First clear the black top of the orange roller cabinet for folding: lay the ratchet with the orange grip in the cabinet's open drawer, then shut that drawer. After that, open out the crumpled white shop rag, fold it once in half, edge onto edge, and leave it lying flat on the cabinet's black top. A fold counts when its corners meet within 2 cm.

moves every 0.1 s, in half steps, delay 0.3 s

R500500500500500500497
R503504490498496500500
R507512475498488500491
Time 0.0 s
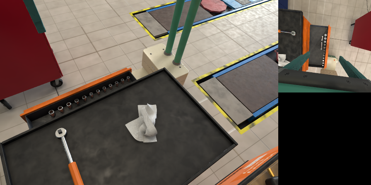C554 R417598397500600500451500587128e387543488

R516526450496476502500
R525542420492462503489
R532554399487452505500e503544422
R535560387485446504490e508548416
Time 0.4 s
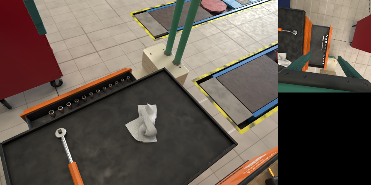C554 R418601391500600498442501582116e386546482

R538562384485444504500e512554415
R538562382486444502489e516558415
R538562382483444504500e522556418
R540562382483444504490e527556421
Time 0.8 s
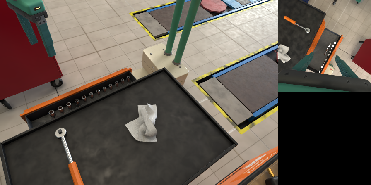C554 R426614368500599489416506553095e388557463

R540560382483444504500e531556421
R540560380483444504489e537556424
R540562382483444504500e543556424
R540562382483444504491e551556425
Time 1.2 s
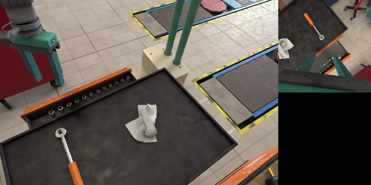C554 R435627342504598480401507513074e394569445

R537558388483446504500e555552428
R536554395486448502497e560548432
R528544417488460503500e553536446
R517530442490474503500
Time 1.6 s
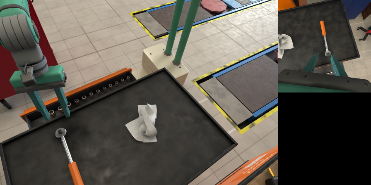C554 R444641317512596473405504471054e406581428

R508514469494486501500
hold
hold
hold
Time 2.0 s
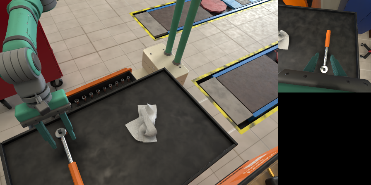C554 R448648304518594471414501450051e415587419

R500502498
R500512496
R501524492
R501538488
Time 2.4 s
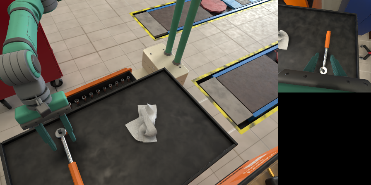C554 R448648304517594471414500450051e415587419

R504546486500502500500
R504550486
R502550486e513522491
R502542486e513516491
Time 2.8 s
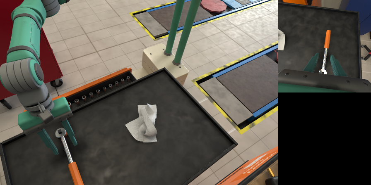C554 R449655301517594471413501450051e418591417

R501530490
R500516496
R500504498498502500500
hold
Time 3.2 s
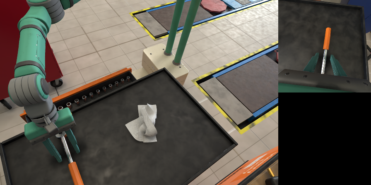C554 R449665299517594471413501450051e421596415

R500500500500500500460
R500500500500500500460
R500500500500500500464
hold
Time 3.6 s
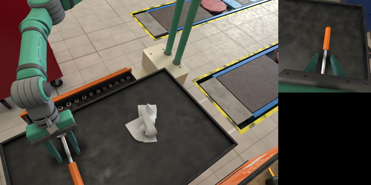C554 R449665298517594470413500451037e421596415

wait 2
R500482500
R500462502
R498434504
R492418513500502500500e481454512
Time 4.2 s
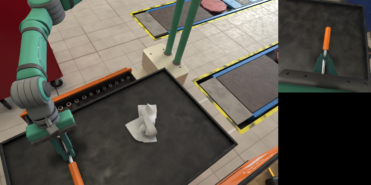C554 R449665298517594470413500451014e421596415

R482418532500514500500e458452531
R469438557500528500500e437462555
R456470585498542498500e416476581
R445492606498552498500e410484596
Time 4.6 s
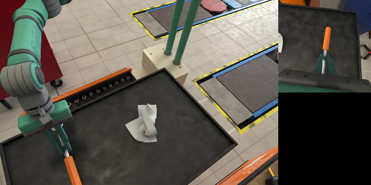C554 R447649302515594470411500455014e416587418

R438506618500554498500e418490601
R438510622502554498500e430490599
R435512623502556498500e440490598
R438514622500556498500e449492597
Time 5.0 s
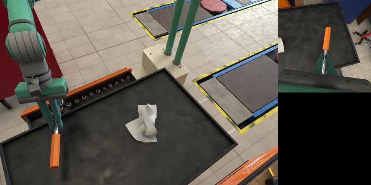C554 R436647323503594465400500490014e398583438

R442520616500556500500e458498588
R447530609502556500500e469508575
R459550594502554498500e477522556
R469572575500550498500e485538539
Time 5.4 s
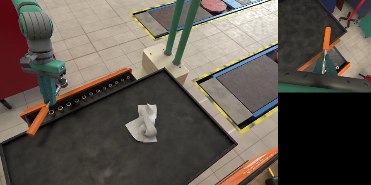C554 R423650349488594467406500533014e386582459

R488596553500542500500e496554516
R494614534502534500500e504568498
R500622516502530500500e512576485
R505620505500528500500e519580478
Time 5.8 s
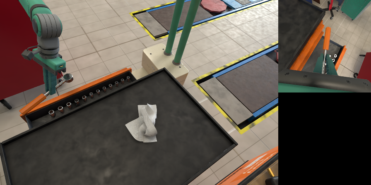C554 R416666366478594474424500565014e383590467

R510620501498526500500e523582476
R512620499498524500500e527580477
R513618495500514500500e529574479
R508612497e526566487
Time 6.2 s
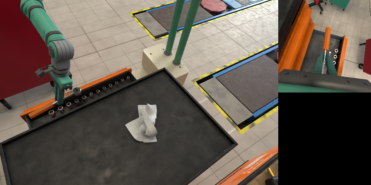C554 R416693368473594480441500581014e387607464

R504608498e525562495
R500606500e525558497
R500590500e523548497
R500570500e521538496
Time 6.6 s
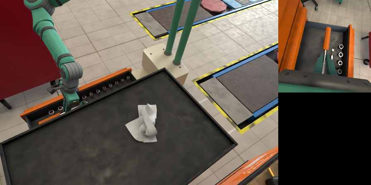C554 R418718368472594482446500584014e393622461

R500550500e514528498
R500534500e510520497
R500524500e508514499
R500520500e506512499
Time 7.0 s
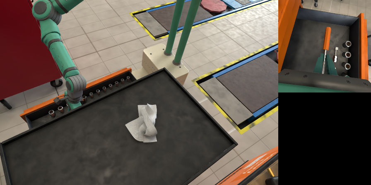C554 R418736368472594482446500584014e397631460

R500512500e504506498
hold
hold
R500496500500500500521
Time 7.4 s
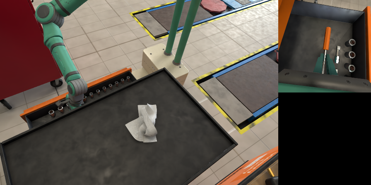C554 R418741368472594482446500584014e399634459

R500492500
R500480500
R500466500
R498438500e481466504
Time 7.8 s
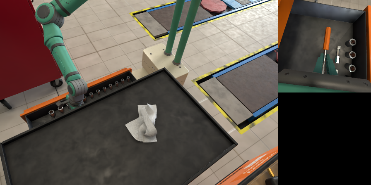C554 R418740367472594482446500584035e398633459

R500412504e473450505
R497398512e468444514
R493402527498500498493e464446534
R485426559491498487500e453464595
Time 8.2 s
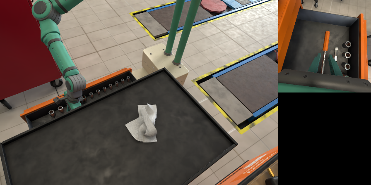C554 R418727368471594481446500584035e394627460

R480454586483496472495e450478657
R476478606480494467500e458478688
R477494614480494467494e479482695
R476500618480494467500e501488699
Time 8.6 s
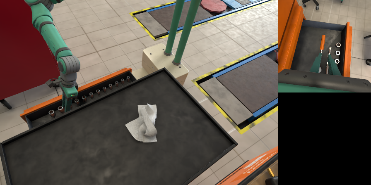C554 R415710379481595474445511583022e384618480

R474502620480492465493
R472502620480492465500
R472504620482494466500
R478520600481494470500
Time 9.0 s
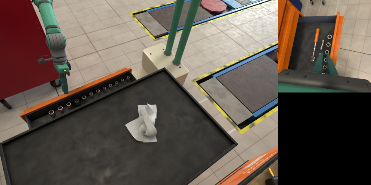C554 R410709404506591460447537576008e383615523

R482542572483496472500
R489566541486496478500
R496578514490496485503
R510574485493496489503e522576480
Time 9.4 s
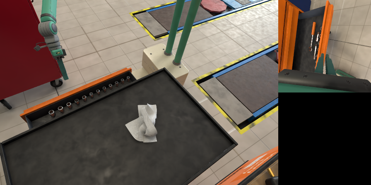C554 R405714426527581448455558568008e394614550

R522562466497498492496
R534538448
R544514435500500500500e480514445
R547502429e475502441
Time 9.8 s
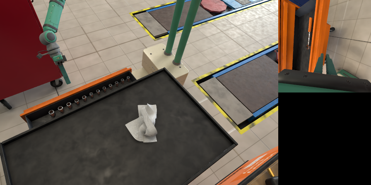C554 R407729425536574444460567563004e400631548

R547500427e475504437
R502502496
hold
hold
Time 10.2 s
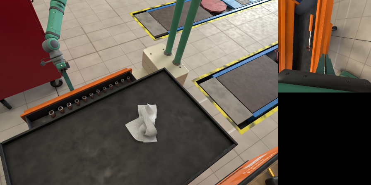C554 R411731417536574444460567563004e398633542

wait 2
R502498496
R505498491
R508500487
R510500481
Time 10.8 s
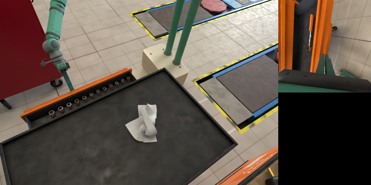C554 R412731417536574444460567563004e397633542

R515500476
R520500468
R527500459e488506464
R532500449e487506454
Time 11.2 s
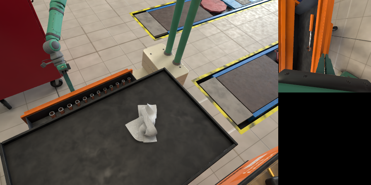C554 R414731414536575444460567563004e396633539

R537500442e486508448
R537500440e488510444
R539500440e490510445
R539498440e492512445
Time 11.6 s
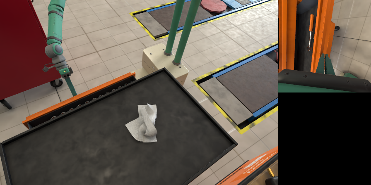C554 R420731404536575444460566563004e394634530

R539498440e497514443
R539498440e499516443
R539498440498500498500e502518444
R539498440e504518446
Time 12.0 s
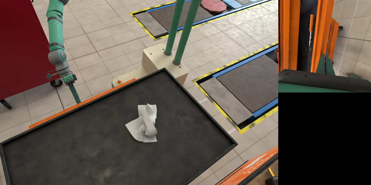C554 R428731391536575444460566563004e392637518

R539498442e506518444
R537498442
R537498442
R535498446
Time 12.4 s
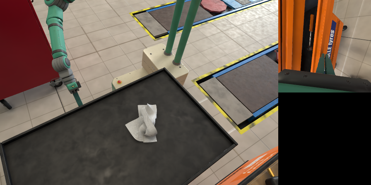C554 R436731378536575444460567563004e392640506

R530498453e509512455
R524498463
R522498468
R520498470
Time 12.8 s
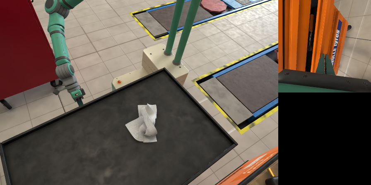C554 R444731367536575444460567563004e395644495

R519498472
R517498474
R512500481
R508500487
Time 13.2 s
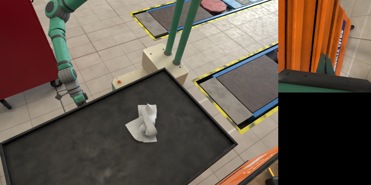C554 R448731360536574444460567563004e397646488

Re499496488
hold
hold
R505502491
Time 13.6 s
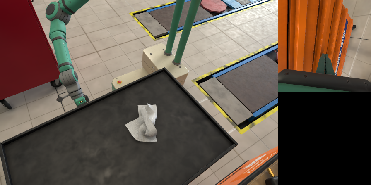C554 R449730358536575444460567563003e397646486

R505502493
R497498506
R488490521498500500505
R473476545
R467460561500496502504
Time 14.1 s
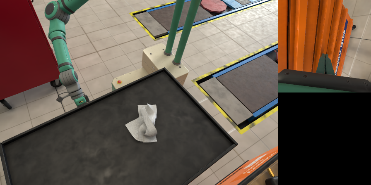C554 R449730358536574444460567563004e397646486

R477444558494476515500e459436544
R494428548488456533500e450408514
R510412533483442544500e449392488
R522402523482434548504e455382471
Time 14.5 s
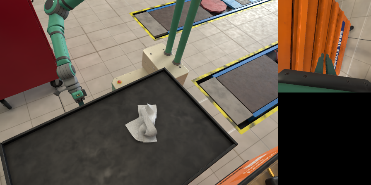C554 R444724368536574444457567561009e391638497

R528396519482432550500e460374459
R528394517482432550500e469368458
R528396517482432550500e479364457
R526396517480432550504e489360458
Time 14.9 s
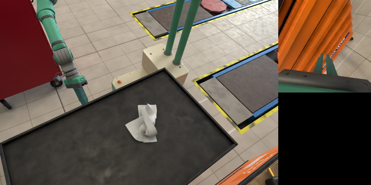C554 R446704375533579449417550525013e382614493

R526396517480432550500e498356462
R528396515482434548500e508356463
R531402510482434548500e521362460
R536412502482432550505e531370455
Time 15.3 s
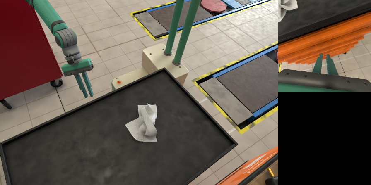C554 R452681379526584452405514472017e379584485

R545424495480432550500e534398452
R550434490482434548500e528440453
R552448484488434549500e523478442
R559460481496434552500e523506422
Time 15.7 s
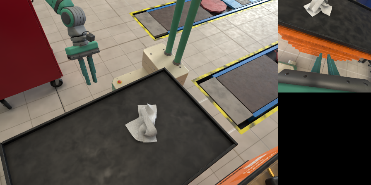C554 R459661381518586452433474430022e385557475

R565472475500434554500e536510399
R572482472502434555500e556498382
R571492464504434555500e569500377
R572498456504434555500e581502376
